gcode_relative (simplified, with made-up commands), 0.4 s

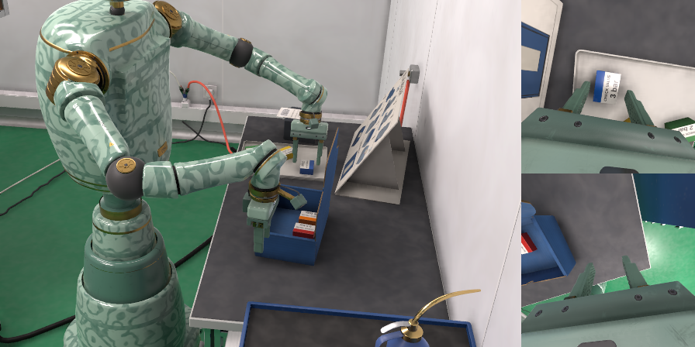R 528 -294 1003, -1 0 -100, 5 -100 0, 50. L 494 308 887, 4 -27 -96, -99 -11 -1, 63. Base. Camera 864 -1487 1912, -24 83 -51, 96 29 3

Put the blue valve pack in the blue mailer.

T2 G91 G1 X0.2 Y0.2 Z-5.1
